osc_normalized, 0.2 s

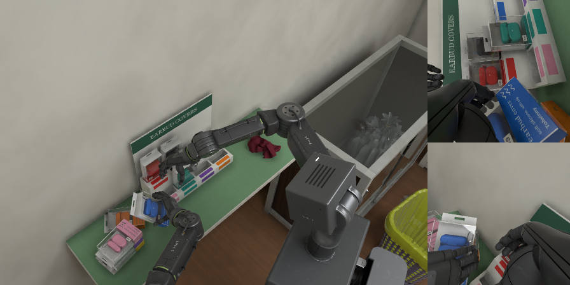R 570 -136 1106, -2 28 -96, 99 11 2, 56, tips 13 5 105, 18 74 106, 3 74 105, -10 74 102, -22 73 92. L 586 -57 1000, 75 28 -60, -46 87 -17, 81, tips 12 12 102, 17 -88 105, 3 -84 106, -11 -84 102, -24 -82 89. Base. Camera 93 479 2207, 30 -57 -76, -87 -49 3

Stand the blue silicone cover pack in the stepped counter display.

[0.000, 0.000, 0.000, 0.000, 0.000, 0.000, -0.39, 0.000, 0.000, 0.000, 0.000, 0.000, 0.000, 0.000, 0.000, 0.000, 0.000, 0.000, 0.000, 0.000, 0.000, 0.000, -0.070, -0.128, -0.020, 0.125, -0.149, -0.109, -0.76, 0.000, 0.000, 0.000, 0.000, 0.000, 0.000, 0.000, 0.000, 0.000, 0.000, 0.000, 0.000, 0.000, 0.000, 0.000, 0.000, 0.000, 0.000]
